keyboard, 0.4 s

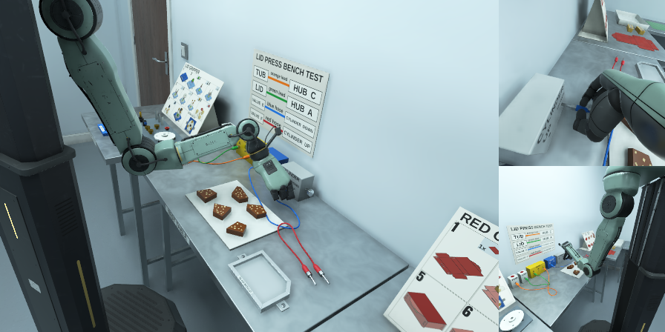R 168 610 907, 31 91 28, 45 12 -89, 1, tips 23 40 128, 25 66 131, 8 54 76, -14 52 68. Base. Camera 641, 4 49 87, 100 -8 0

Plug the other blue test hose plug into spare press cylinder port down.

> d3 r2 w4 x1 thumb 2 8 -4 index 1 -7 -5 middle 0 -1 1 ring 0 0 1
